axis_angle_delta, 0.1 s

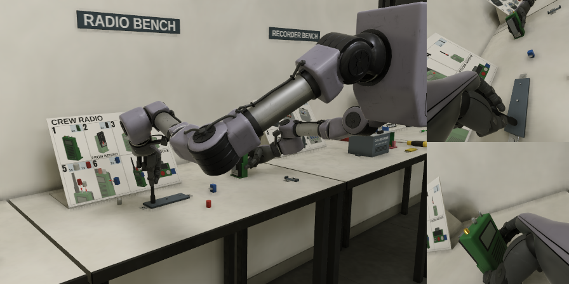R 678 104 845, -14 85 -50, 99 17 1, 54, tips 15 13 124, 24 82 126, 5 82 125, -12 43 55, -28 40 51. L 505 518 882, 3 1 -100, -82 57 -2, 7, tips 15 -35 124, 21 -56 125, 5 -57 125, -11 -40 66, -27 -38 59. Base. Camera -640 875 1229, 88 -43 -19, -44 -90 -1

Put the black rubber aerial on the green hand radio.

right position: -0.1 0.0 -0.1; gripper: 3.9; thumb: 0.2 3.4 -0.8; index: 0.1 -1.6 -0.2; middle: -0.1 -1.8 -0.4; ring: 0.0 0.0 0.0; little: 0.0 0.0 0.0
left position: 0.0 0.0 0.0; gripper: 0.0; thumb: 0.0 -0.4 0.0; index: 0.0 0.5 0.0; middle: 0.0 0.5 0.0; ring: 0.0 0.0 0.0; little: 0.0 0.0 -0.1
base: 0.0 0.0 0.0
